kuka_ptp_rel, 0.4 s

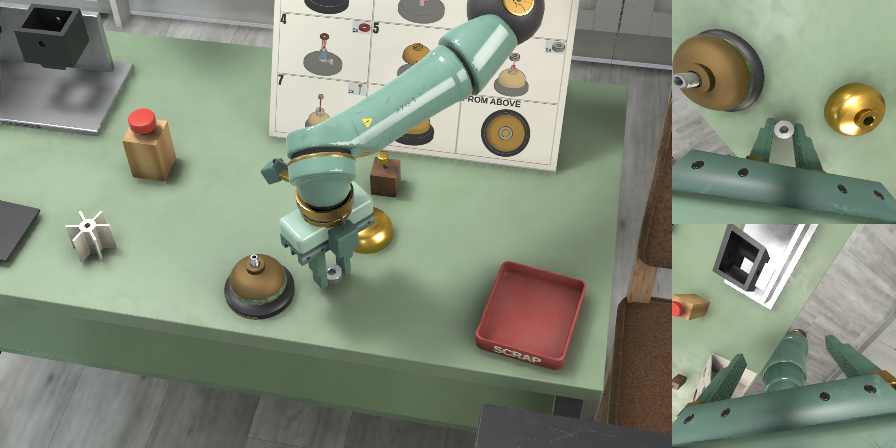R joints 108 25 -114 97 -104 84 -136, 469 -105 254, 0 0 -100, 0 -100 0, 110. L joints 31 44 -26 64 79 -96 122, 458 479 26, 0 0 -100, -100 -8 0, 26. Torso joints 379. Base. Camera 852 1260 1114, -30 -58 -75, -85 52 -6

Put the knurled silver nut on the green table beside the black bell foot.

L: PTP_REL {A1 0.32, A2 -0.93, A3 -0.23, A4 -2.28, A5 -0.99, A6 1.58, A7 -1.88}
L: GRIP(48.5)
